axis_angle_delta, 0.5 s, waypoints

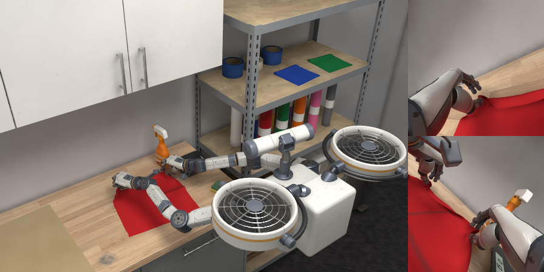R 630 213 945, 51 23 -83, 76 34 56, 16, tips 15 31 124, 24 61 126, 6 63 125, -10 41 62, -21 40 55. L 659 454 950, 51 21 -84, -76 -34 -55, 17, tips 15 -31 124, 24 -63 126, 6 -62 125, -10 -42 60, -21 -40 56. Camera -921 1076 2326, 68 -48 -55, -58 -81 0

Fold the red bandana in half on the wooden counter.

right position: 0.7 -1.7 0.1; rotation: 0.00 0.00 -1.00 4.7; gripper: 3.7; thumb: 0.0 -1.0 0.0; index: 0.0 1.1 -0.1; middle: 0.0 1.1 0.0; ring: 0.0 0.0 0.4; little: 0.0 -0.1 0.3
left position: 1.5 2.4 0.1; rotation: 0.23 -0.44 0.87 2.1; gripper: 3.7; thumb: 0.0 1.0 0.0; index: -0.1 -1.0 -0.1; middle: 0.0 -1.1 0.0; ring: 0.0 0.0 0.4; little: 0.0 0.1 0.4
